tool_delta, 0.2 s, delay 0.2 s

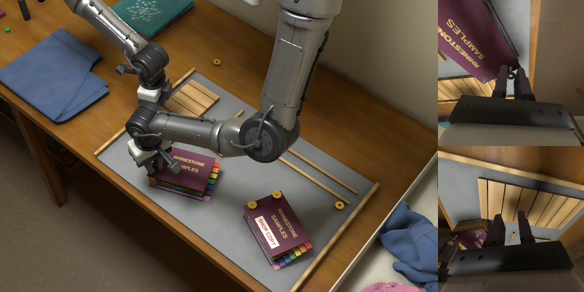R -171 1259 1039, 0 100 0, 31 0 95, 26. L -169 1268 854, 1 100 0, -85 1 -53, 16. Base. Camera 2185, 0 81 58, 100 0 0

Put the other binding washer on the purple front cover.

R500500500500500500500 L500499504500500500484 B500500500
